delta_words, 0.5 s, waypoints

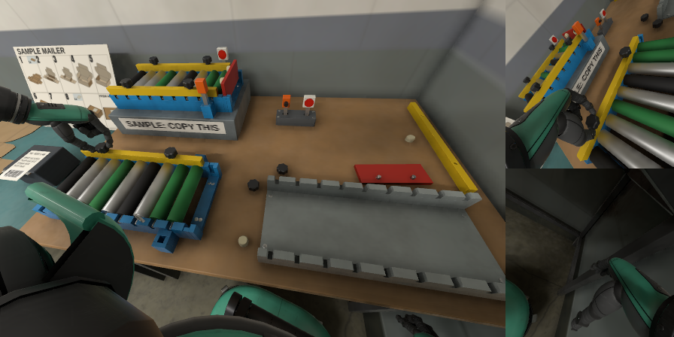R 326 646 -60, 0 100 0, 40 0 92, 96, tips 15 -12 123, 21 106 124, 4 106 125, -13 107 122, -28 104 102. L -424 304 348, 0 100 0, -70 0 -71, 11, tips 7 -29 124, 24 -65 125, 6 -45 69, -10 -41 62, -22 -41 55. Base. Head 24 42. Camera 1249, -5 77 63, 100 7 0

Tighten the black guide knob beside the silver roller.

R right 0t500500500i500500500m500500500r500500500 L right 0 tipaway 0 open 8t502505500i497494500m500500499r500500500l500500499 B500500500 E499500
